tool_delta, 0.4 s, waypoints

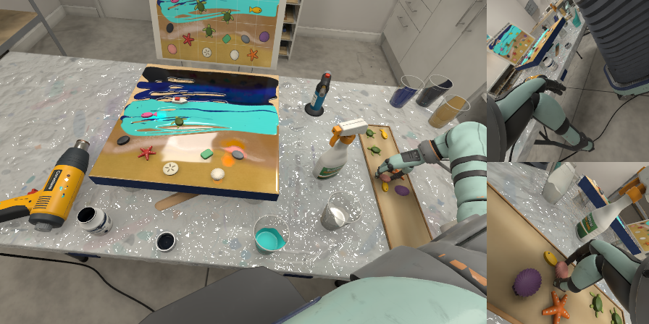R 457 592 361, -1 100 0, -99 -1 11, 18, tips 13 18 105, 13 61 105, 5 36 58. L -563 509 -91, 6 100 -5, -66 0 -75, 81, tips 13 16 100, 18 -95 101, 3 -95 102. Base. Head -25 50. Camera 610, 4 83 56, 100 -5 0

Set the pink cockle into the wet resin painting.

R499500497500500500485t501505499i501495499m500500499 L500500500t500500500i500500500 B500500500 E501500
